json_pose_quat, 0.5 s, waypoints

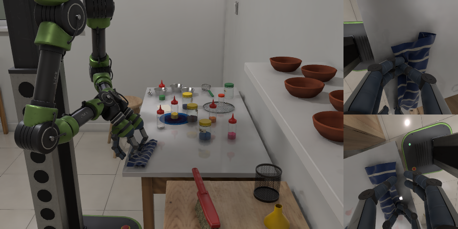R 225 -67 35, 7 1 -100, -98 16 -7, 14, tips 0 -16 146, 12 15 147, -12 15 147. L 260 51 15, 21 1 -98, 97 -16 20, 0, tips 0 2 143, 12 -1 145, -12 0 144. Base. Camera 507 -1347 728, -7 93 -37, 100 7 -1
{"right": {"position": [0.225, -0.067, 0.035], "rotation": [0.029, -0.647, 0.761, -0.019], "gripper": 0.014, "thumb": [0.000, -0.016, 0.146], "index": [0.012, 0.015, 0.147], "middle": [-0.012, 0.015, 0.147]}, "left": {"position": [0.260, 0.051, 0.015], "rotation": [0.063, 0.756, 0.645, 0.084], "gripper": 0.000, "thumb": [0.000, 0.002, 0.143], "index": [0.012, -0.001, 0.145], "middle": [-0.012, 0.000, 0.144]}, "base": [0.000, 0.000, 0.000]}

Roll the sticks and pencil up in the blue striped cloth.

{"right": {"position": [0.225, -0.068, 0.036], "rotation": [0.030, -0.628, 0.778, -0.006], "gripper": 0.013, "thumb": [0.000, -0.015, 0.145], "index": [0.012, 0.014, 0.147], "middle": [-0.012, 0.014, 0.147]}, "left": {"position": [0.259, 0.053, 0.012], "rotation": [0.060, 0.757, 0.645, 0.085], "thumb": [0.000, -0.014, 0.133], "index": [0.012, 0.013, 0.138], "middle": [-0.012, 0.013, 0.138]}}
